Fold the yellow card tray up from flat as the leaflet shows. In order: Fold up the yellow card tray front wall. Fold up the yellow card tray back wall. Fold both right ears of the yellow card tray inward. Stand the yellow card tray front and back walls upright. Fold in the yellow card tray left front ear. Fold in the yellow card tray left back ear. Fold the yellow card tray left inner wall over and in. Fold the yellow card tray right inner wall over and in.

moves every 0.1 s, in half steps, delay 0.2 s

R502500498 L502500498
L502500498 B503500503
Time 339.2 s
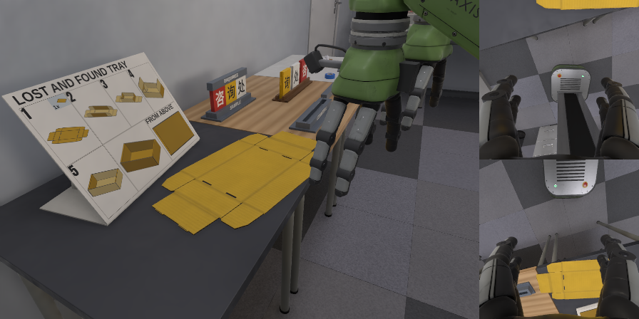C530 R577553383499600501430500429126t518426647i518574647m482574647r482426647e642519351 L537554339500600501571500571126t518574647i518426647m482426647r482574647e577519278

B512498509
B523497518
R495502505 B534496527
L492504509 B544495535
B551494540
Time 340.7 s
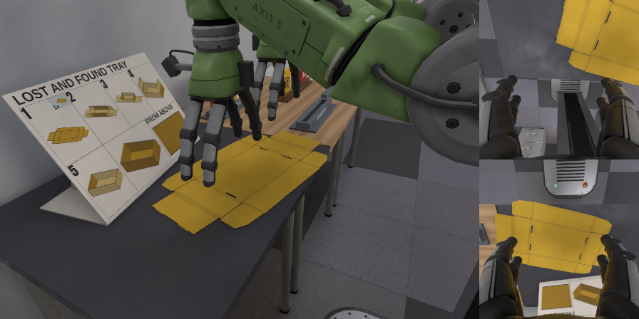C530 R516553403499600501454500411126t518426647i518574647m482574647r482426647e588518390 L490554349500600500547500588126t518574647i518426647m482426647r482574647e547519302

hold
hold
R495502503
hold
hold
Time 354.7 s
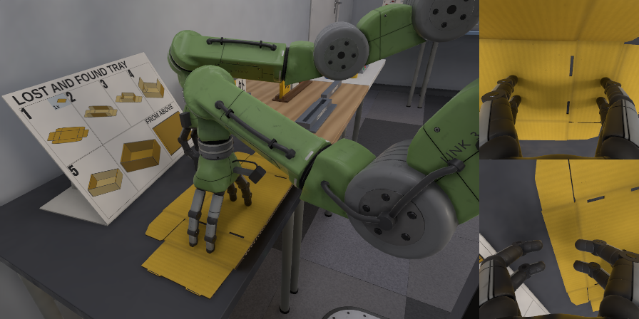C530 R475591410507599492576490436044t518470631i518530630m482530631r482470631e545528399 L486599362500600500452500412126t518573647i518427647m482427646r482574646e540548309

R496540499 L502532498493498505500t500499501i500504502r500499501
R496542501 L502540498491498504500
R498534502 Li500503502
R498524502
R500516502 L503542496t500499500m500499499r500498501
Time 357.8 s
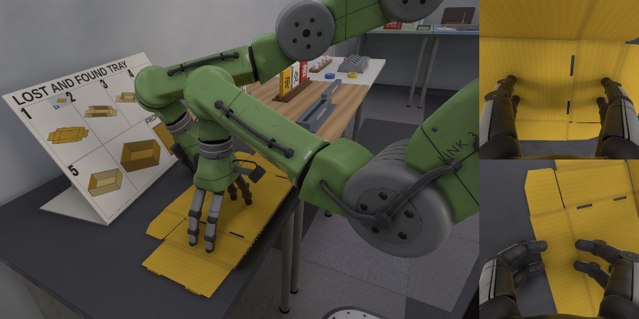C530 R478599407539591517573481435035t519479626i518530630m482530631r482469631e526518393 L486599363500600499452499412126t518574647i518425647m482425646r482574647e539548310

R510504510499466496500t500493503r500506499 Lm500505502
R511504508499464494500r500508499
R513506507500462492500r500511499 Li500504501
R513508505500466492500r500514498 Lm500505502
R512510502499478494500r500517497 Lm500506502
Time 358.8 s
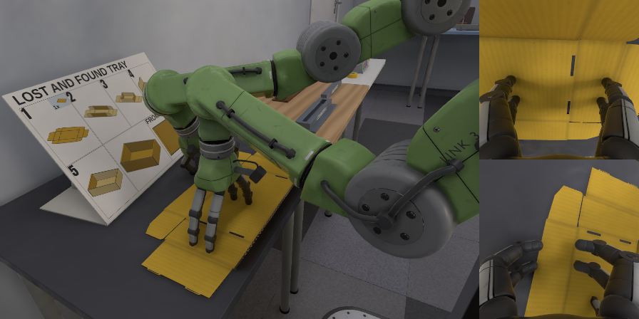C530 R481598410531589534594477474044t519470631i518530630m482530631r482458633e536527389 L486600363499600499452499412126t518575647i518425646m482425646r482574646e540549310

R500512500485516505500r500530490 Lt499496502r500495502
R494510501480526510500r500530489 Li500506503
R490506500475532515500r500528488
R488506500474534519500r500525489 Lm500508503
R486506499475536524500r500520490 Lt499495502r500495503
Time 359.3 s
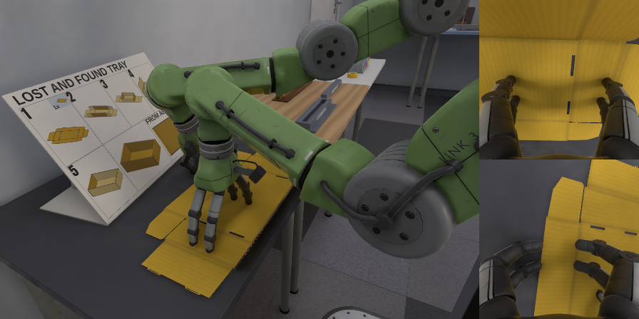C530 R479599410529593522591480464044t519470631i518530630m482530631r482467632e536526393 L486600363500600500452499412126t518575646i518425646m482425646r482574646e539549310

R482504498476536526500 Li500506503
R479502504481536525500r500489506 Lr500494503
R487510504489522516500r500482509
R496518501r500482508 Lt499495502
R502518500r500489504 Lm500508503
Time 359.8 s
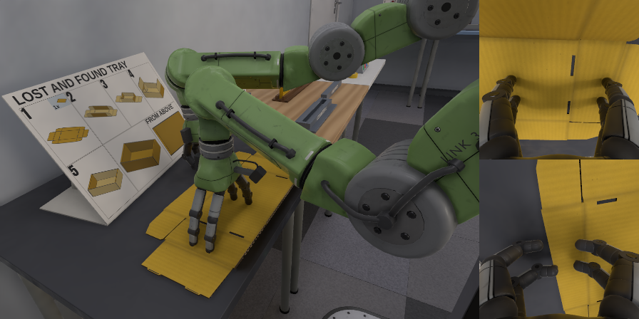C530 R475599409510599495578489438044t519470631i518530630m482530631r482489622e543529399 L486599363499600500452499412126t518575646i518425647m482425646r482574647e539549310

R504512499r500495501 Li500507502
R505506497 Lr500494502
R507504497r500499500
R507504497
R507504495 Lm500509504
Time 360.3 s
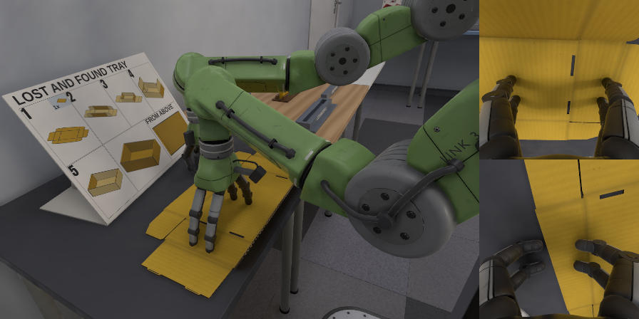C530 R476602408507600493576490436044t519470631i518530630m482530631r482471631e546531399 L486599363499600500452499412126t518575647i518425646m482425646r482574647e539549310

R507504495 Lt500494502i500508503r500494502
R507506497
hold
R504506499t500506498 Li500508504m500509503
Rt500507498 Lr500494502
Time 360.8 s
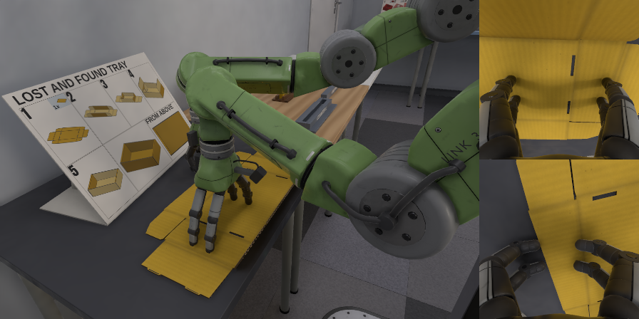C530 R478602407506600493577491437048t518466632i518530630m482530631r482470631e548532398 L486599363499600500452499412126t518575646i518425646m482425647r482574647e540549310

R502508500498502498500 Li500509504
Rt500509497 L503540495
Rt500510497 Lm500510503
Rt500510497
Rt500511497 Li500509503
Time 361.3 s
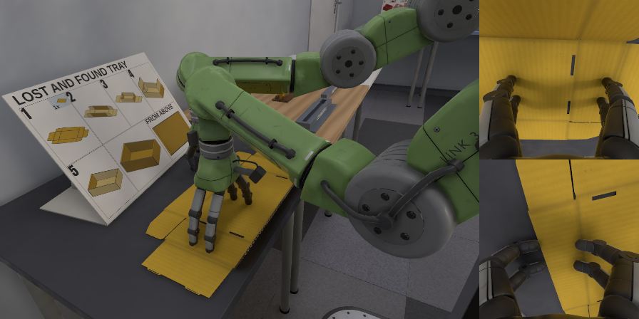C530 R478602407506600493577491437048t518466631i518530630m482530631r482470631e548532398 L486599363500600500452500413126t519575646i518425647m482426646r482574646e539549310

R504506499t500511497
R504502499501502496500t500512497 Lt499493503i500509503r500493503
R507500497506502491500t500512496
R505498497512502482500t500513496
R505500495517502475500t500513495 Lr500492503
R505498495520502471500t500514495
R505498493520504471500t500514494 Li500510504m500510504
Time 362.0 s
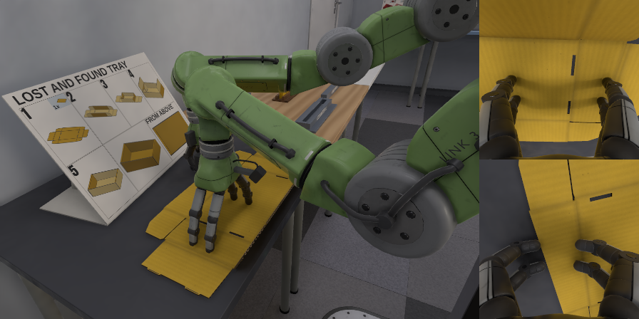C530 R478601408512599497576489436047t518467632i518530630m482530631r482470631e545530397 L486599363500600500451500413126t519575646i518426646m482426646r482575646e539549310

R505498493518506471500t500515494 Lt499492503
R505500493518502473500
R509502498512488480500t501516493
R510504500504474489500
R509502506501468494500t501500500
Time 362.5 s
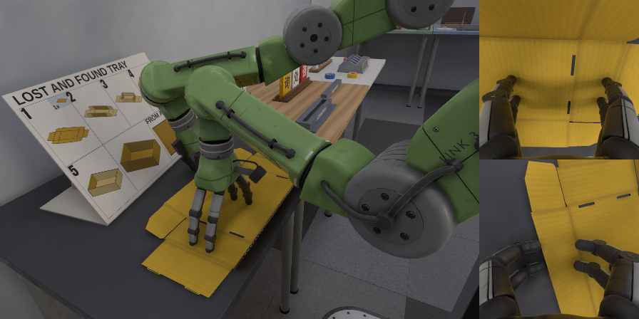C530 R478599407536592514572482433047t518467632i518530630m482530631r482470631e528519394 L486599363500600500451500413126t519575647i518425646m482426647r482574647e540549310

R506502509499466496500t500490504
R504504511499466496500t500489505 Lt499493502r500492502
R504504509499466496500 Li500511504
R507504507499464494500 Lm500511504
R507504507499466494500
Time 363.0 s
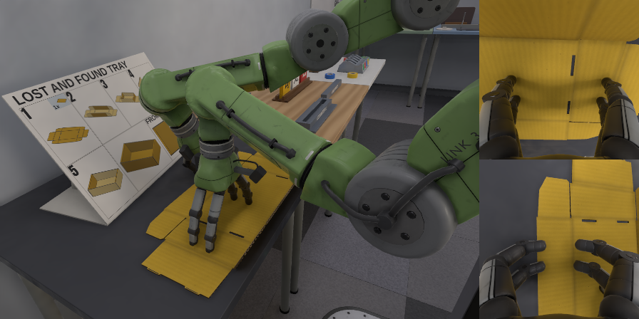C530 R481599408536589526587478455041t519473629i518530630m482530631r482470631e531522391 L486599363499600500452499413126t518575647i518425646m482425646r482574647e539549310

R503504507501480496500 Li500512504
hold
Rr500499500
Lm500512504r500493503
R497504504498502500500 Lt500492503
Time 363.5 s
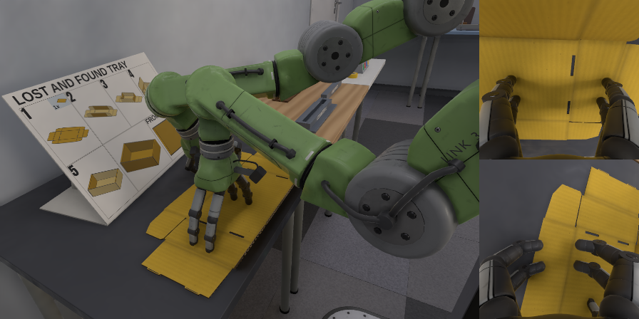C530 R482598410532588534594475476044t519471631i518530630m482530631r482470630e537527389 L486599363499600500452499413126t518575646i518425646m482425646r482574646e539549310

R493498507489508504500r500499501 Li500513504
R486492507480516510500
R477496504472526519500
R472504496465532524500 Lr500492503
R473514491464534525500r500501500e522518531 Le504504499
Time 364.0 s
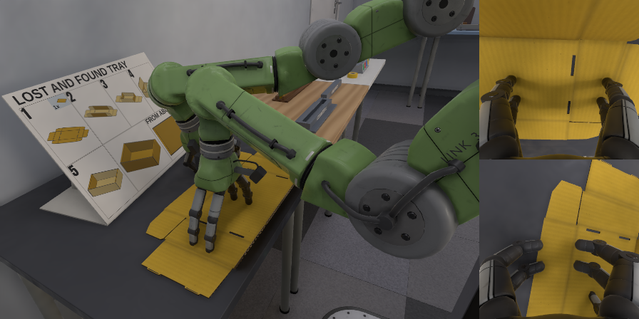C530 R481597410529593522593478470044t519470631i518530630m482530631r482469631e537526392 L486599363499600500451500413126t518575646i518425646m482426647r482574646e540549310

R476518487468532526500
R489520492480520518500 Lt500491503
R499518496
R503516496 Li500513505
R503512495 Lm500512504
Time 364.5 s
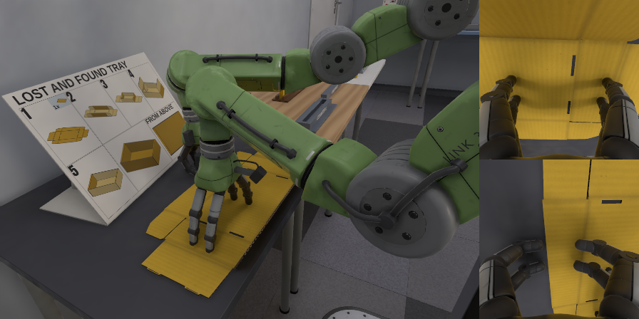C530 R476600407511599493587487452044t519470631i518530630m482530631r482470631e543530398 L486599363499600500451500413126t518575646i518425646m482426647r482574646e540548310

R503508496
R505504497 Li500514505
R507504497498500498500 Lr500492504
R509506496 Lt500491504
R507506495i500497500m500497499r500504499
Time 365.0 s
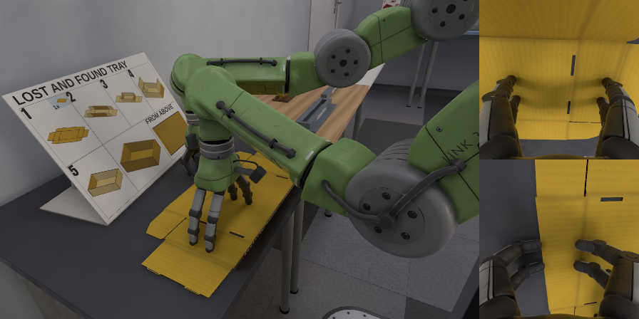C530 R477602405510599493587488452046t519468631i518530630m482530631r482469631e545532398 L486599363499600500451500413126t518575646i518425646m482426647r482574646e540548310

R507506495t499505499i500494499m500494498r500508498 Lr500492503
R507504495m500494498r500510497
R507502495t500507497i500495498m500495498
R507500495i500497499m500496499r500512496 Lt499491502r500492502
R507498495t500508497i500497499m500497499r500513496 Li500514504
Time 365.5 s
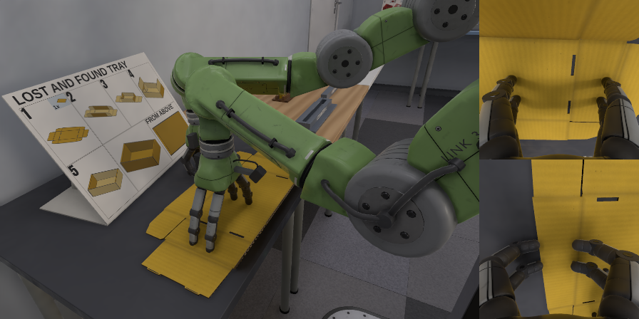C530 R478601405511599493587487452044t518466632i518525629m482524629r482467632e546532397 L486599363499600500451499413126t519575647i518426647m482426647r482574647e540548310

R509498498t500507498i500499500m500499500r500511497
R509498496t500506498i500502500m500502500r500509497
R509496498t500505499i500504501m500503501r500508498 Lr500491503
R511492498i500504501m500504501r500507498
R511490498t500504498i500503501r500507498 Li500515505
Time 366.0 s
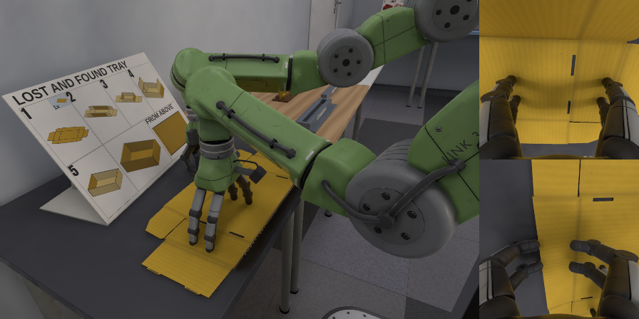C530 R478599405511599493587487452042t519466632i518523629m482522628r482466632e546531397 L486599363499600500451500413126t519575646i518426646m482426647r482574646e540548310

R511490498t500506498i500501500m500501500r500509497 Lm500513504
R509488496t500506497i500498499m500499499r500509497
R505484497t500501500i500503501m500505502r500498501 Lt499491504
R505486497
R505488497
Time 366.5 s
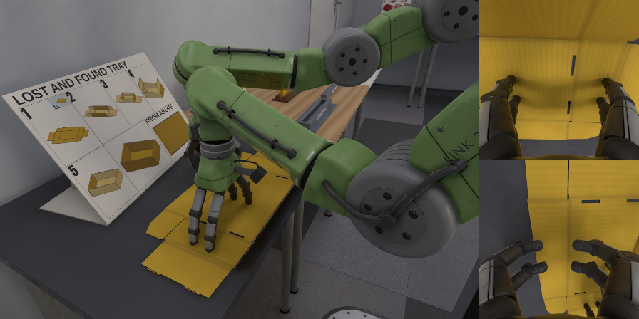C530 R481595404511599493587487452039t519471630i518526629m482525629r482475629e549531397 L486599363499600500451499413126t518575646i518425646m482426646r482574647e540548310

R502494498
hold
Ri500501500 Li500516506
Lt500491503
hold
Lr500492503
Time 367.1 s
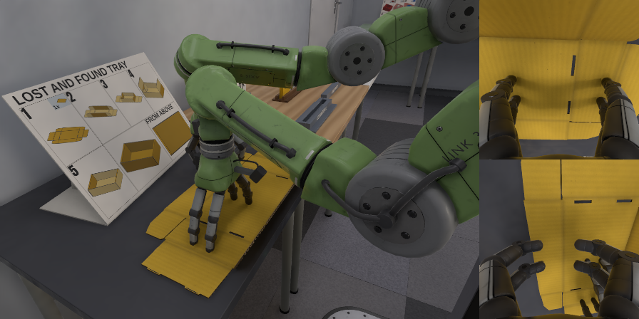C530 R482592403511599493587486452044t519470631i518529630m482530631r482470631e550531396 L486599363499600500452499413126t518575647i518426647m482426646r482574647e539548310

R495504503
R493504505 Li500516505
hold
R495504503 Lt500492502
Lm500512504
hold
R490506508500494500500
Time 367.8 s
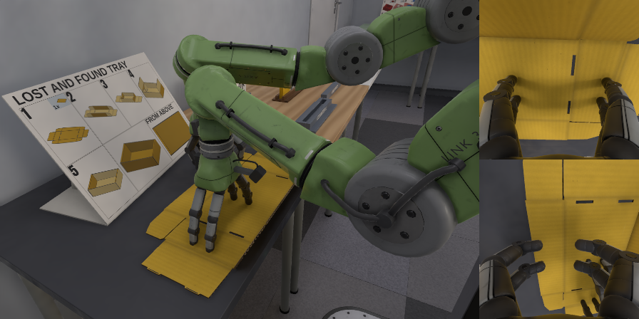C530 R482593403511599492587486452044t519470631i518530630m482530631r482470631e550530396 L486599363500600500451500413126t518575647i518426647m482426647r482574647e539548310

R473514525500480500500 Li500516504r500492503
R458524535500468500500
R458536528500464500500
R470540516500470500500
R489532506500484502500 Lt500491503i500516505
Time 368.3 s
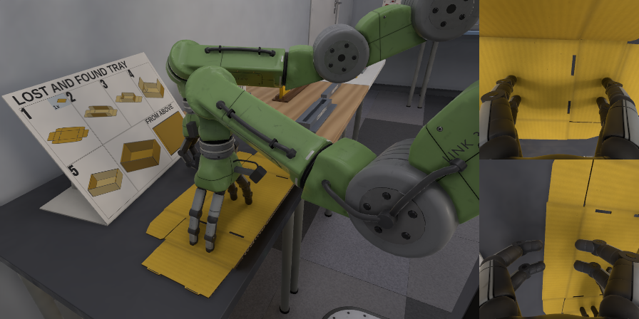C530 R476596408513599494594486468044t519470631i518530630m482530631r482470631e544529398 L486599363499600500451500413126t518575646i518426646m482426647r482574647e540548310

R500522498
R507516497 Lm500511504
R509512498
R507506495
R507504495
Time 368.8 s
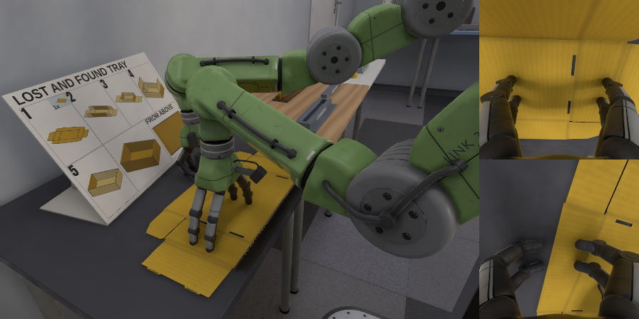C530 R475602409513599496597487478044t519470631i518530630m482530631r482470631e541530399 L486599363499600500451500413126t518575646i518426646m482426647r482574647e540548310

R507504497 Li500517506
R504504499 Lt500491504
R504506499
R502506498498498498500r500503499
R502506500492498498500r500505499
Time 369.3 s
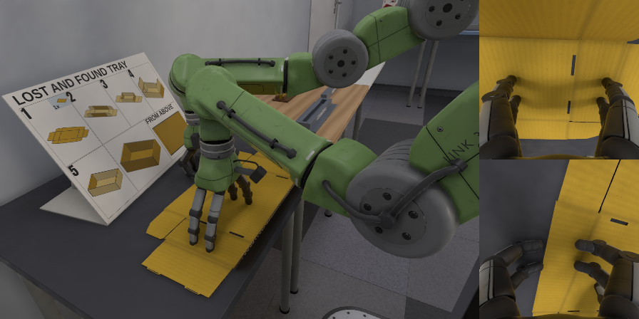C530 R477602407512599496597487477044t519470631i518530630m482530631r482467631e544532398 L486599363499600500451500413126t518574647i518426647m482426647r482574647e540548310

R500504500487500502500r500506499 Lt500491503
R500504500485500503500r500507499
R500502502483498503500r500508498
R500502502483498503500r500509498 Lm500510504
R500502502485498501500r500510498 Lr500493502
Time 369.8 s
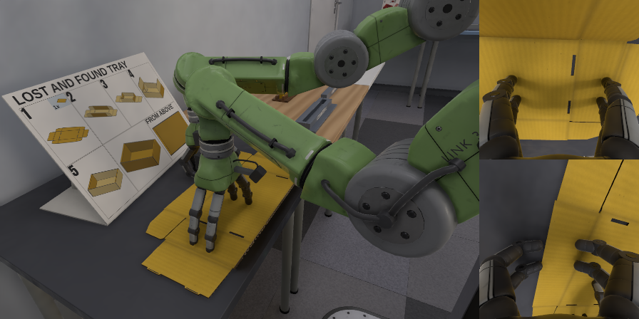C530 R477602407510599487597487478044t519470630i518530630m482530631r482466631e545532399 L486599363499600500451500413126t519574647i518426647m482426647r482574647e539548310

Lt500492502
Rr500511497 Li500517505
hold
Rr500512496 Lm500510503
R500504498498504500500t500499501r500513496
R503504495498516500500
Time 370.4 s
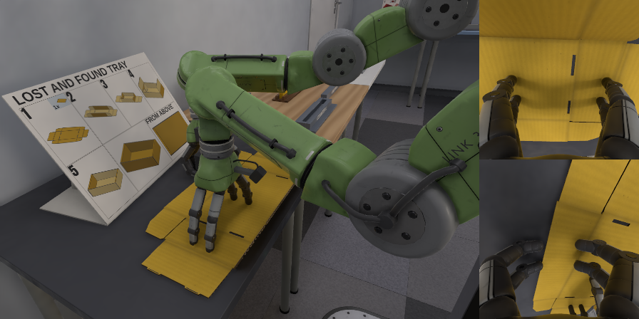C530 R477601408509597479597487480043t519471630i518530630m482530631r482466632e545532402 L486599363499600500451500413126t519574646i518426647m482426647r482573646e540548310

R506504491500526498500r500513496
R506504491500530498500t499499500r500513495
R502504490498530500500 Lr500494503
R497504493498530500500r500514495 Lt499491503
R495502495500528498500t500501500r500513495
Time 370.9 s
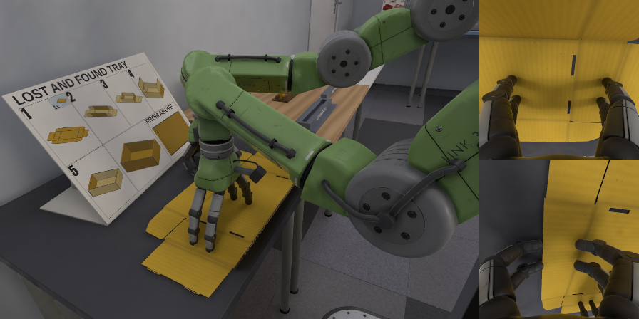C530 R478601406505598478592487463045t518470631i518530630m482530631r482468632e548533401 L486599363499600500451500413126t519575646i518426647m482426647r482574646e540548310

R497496495503528496500 Lm500509503
R497490495503526496500t500502500
R497488495503520495500t501503499r500508496
R497486495504512491500t501505498r500494502
R501486496503506486500t501506498r500490504 Lt500491504
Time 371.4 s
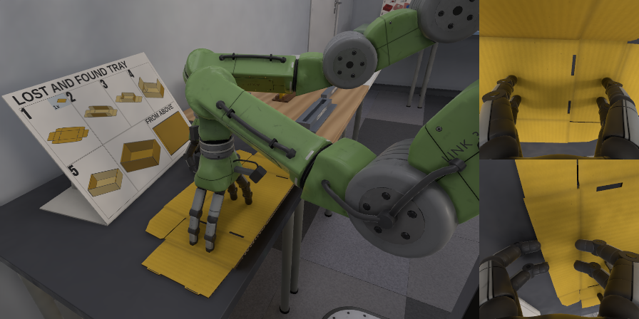C530 R477600405500598479579487440048t518466632i518530630m482530631r482479627e550533400 L486599363499600500451500413126t518575646i518426647m482427647r482574647e540548310

R503484495501502484500t500508497
R507482495503498484500 Lm500508503
R511482494503496484500t500511496
R514484493501494484500t500512495 Lt499491503
R513490495501492486500
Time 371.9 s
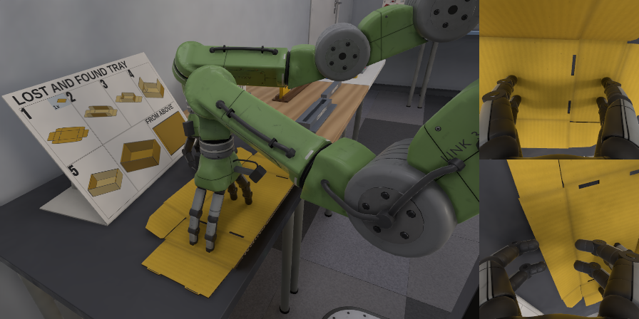C530 R477595404510598481574480436050t518464633i518530630m482530631r482471630e545529400 L486599363499600500451500413126t519574647i518426647m482427647r482574647e540548310

R509498496t500513495r500499500
Rt500512496 Lt499492503
Rt500511496
Rt500510497 Lr500494502
Rt500509498 Lt500492502
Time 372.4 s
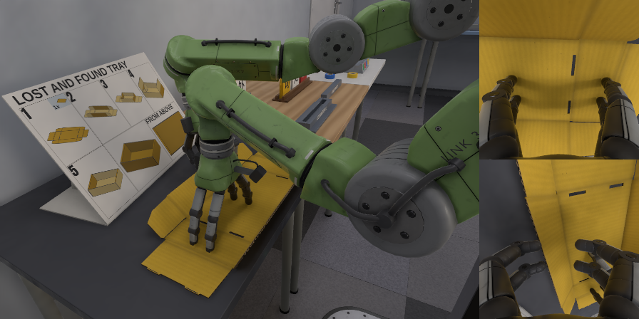C530 R479592403518597484576475440045t518469629i518530630m482530631r482470630e542525399 L486599363499600500451499413126t518574647i518426647m482426647r482574647e540548310

Rt500508499 Lm500507503
Rt500507500 Lt500493502
Rt500506501 Lr500494502
hold
R505510495506502491500t500505501
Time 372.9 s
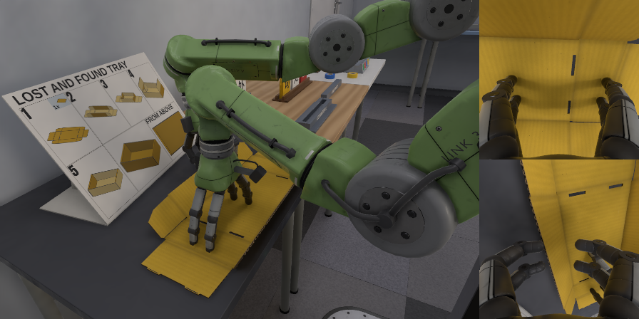C530 R479591403518597484576475440041t518473628i518530630m482530631r482470630e542525399 L486599363499600500451500413126t518574646i518426647m482426647r482574647e540548310

R507512493516502481500t500505501 Lm500507502
R509512494522496474500t500505501
R511512494522488474500t500504501
R515512497521476478500t500504501
R518510500518468481500t500504501 Lr500494502
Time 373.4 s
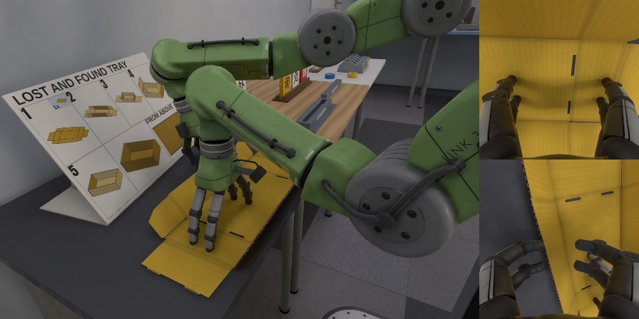C530 R480591403531595496574473438042t518472630i518530630m482530631r482470630e537522397 L486599363499600500451500413126t518574646i518426647m482426647r482574647e540548310

R521506498502464490500 Lm500507503
R521500498484464499500t500504501 Li500517505
R525500495473474503500t500504501e543528509
R528502493471488502500t500503501e540520514
R531504490474500499500r500502500e530512514
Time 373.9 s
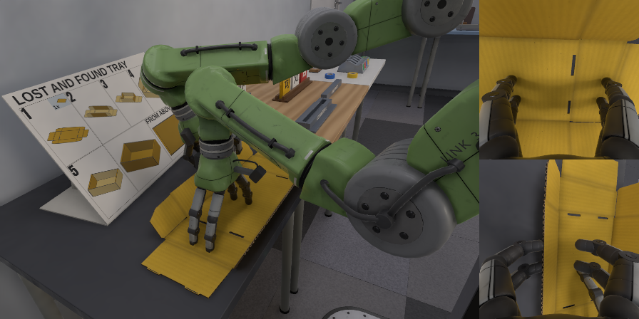C530 R484590403536593510588470462042t518472630i518530630m482530631r482469631e535521393 L486599363499600500451500413126t518574646i518426647m482426647r482574647e539548310

R527500487480508496500t500501500
R527504485487508491500r500504500
R527506485492504490500t500500499r500504500
R527510485494500491500t500499499r500505500e509488498 Le505508497
R527512485498500491500t500498499
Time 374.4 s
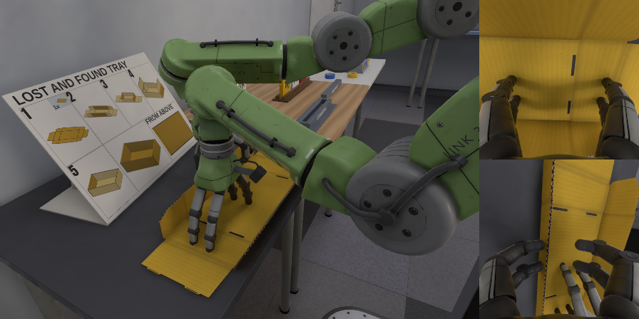C530 R491589399537593493587463467041t518473631i518530630m482530631r482467631e543524395 L486599363499600500451500413126t518574646i518426646m482426647r482574647e540548310

R523514488499500494500t500497500r500506500
R516516491r500507499 Lm500506502
R509512496r500508499
Rr500508499 Lr500495502
R486496507500502502500r500507499
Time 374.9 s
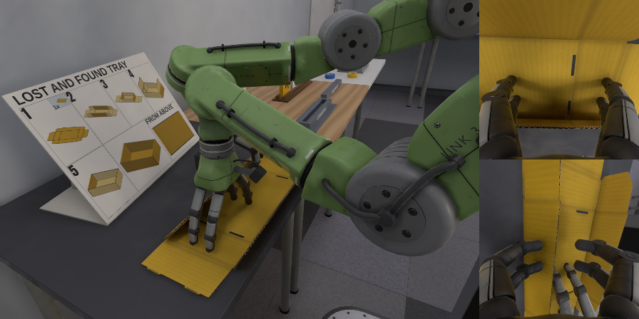C530 R497591396540591491585459467044t518470631i518530630m482530631r482468631e546523394 L486599363499600500451500413126t518574646i518426646m482426647r482574647e540548310

R468486516500506508500
R454484524501508515500 L503530495493496503500
R450492525501510516500 L502520498496496501500
R453492523502512519500r500502500 L502516498
R457484522504514519500 L500516498496498501500
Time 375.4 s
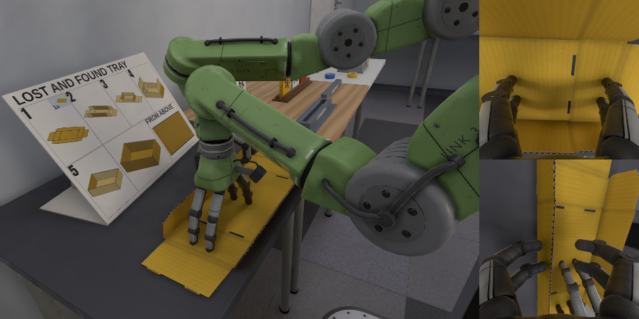C530 R490589399533594490586466463044t518470631i518530630m482530631r482473630e545523395 L486599363499600500452500412126t518575646i518426647m482426647r482574646e540548310

R473468515503510515500r500498501
R491456506r500496501 L503516496
R499468504
R500488502r500497500 Li500515504m500504502
L501516496498498502500
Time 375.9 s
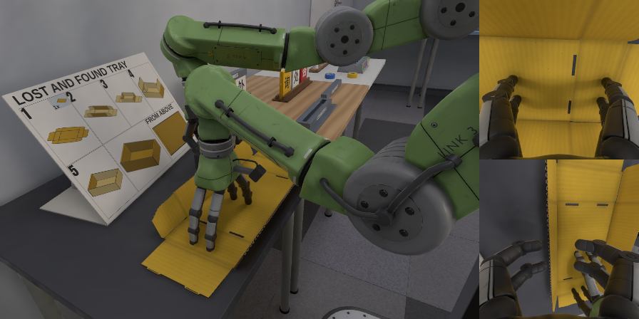C530 R482581403521597490587477456044t518470631i518530630m482530631r482472631e545522397 L486599364500600500452500412126t518574647i518427647m482427647r482574646e539548310

Li500514504
hold
Li500513504m500503501
Li500512504
R502500498 Lt500494502
hold
R502500498 Li500511504m500502501
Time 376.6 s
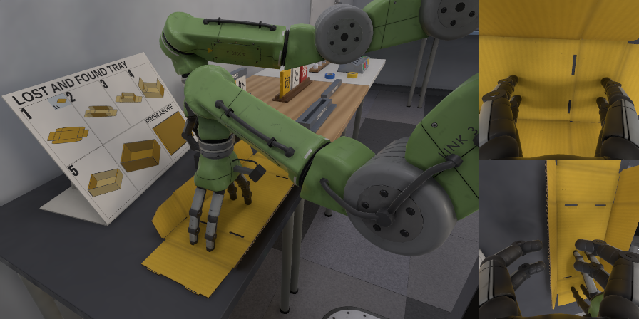C530 R482581403521597490586477456044t518470631i518530630m482530631r482470631e545521397 L486599364500600500452500412126t518574647i518428647m482427647r482574647e540548310

Lt500495502
hold
Li500511503
Rt500499500i500501501r500499500 Li500510503
Rt500489505i500511507m500511506r500489506
Rt500466509i500536511m500536511r500464511 Lm500502500
Rt500445502i500559503m500559503r500441503 L503518496i500509503
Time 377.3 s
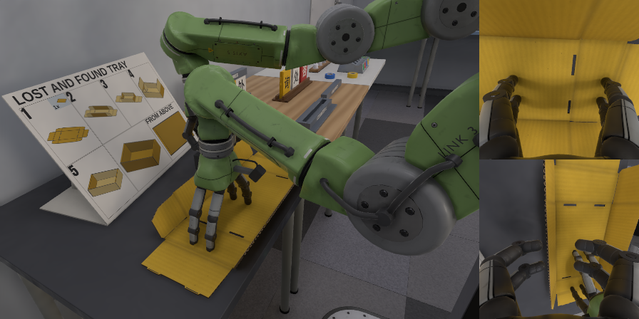C530 R483581403521597490586476456045t518469631i518531631m482530631r482470631e545521397 L486599364500600500452500412126t518574647i518428647m482427647r482574647e540548310

Rt500446493i500556494m500556494r500444494 Lt500496502
Rt500461487i500540486m500540486r500460486
Li500508503m500501501
Rr500492495 Lt500496501
hold
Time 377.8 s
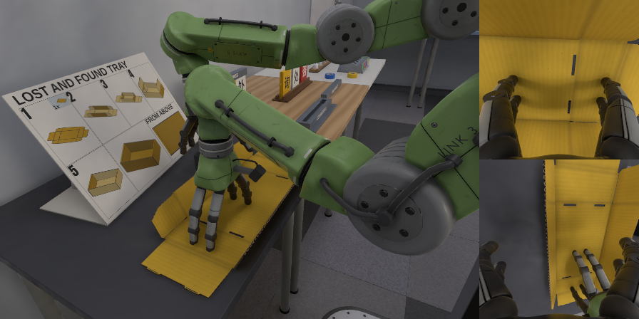C530 R483581403521597490586476456126t518403629i518597632m482597632r482403632e545521397 L486599364500600500452500412126t518574647i518428647m482427647r482574647e540548310

R504500503m500503498 Lt500497501i500507503
R522500515i500503498 L502526498496498501500t500497501r500496502
R541500529500502500500 L502530498495498503500i500507502
R563504543 L502532498t500497501m500501500
R575504552498502500500 Li500507502
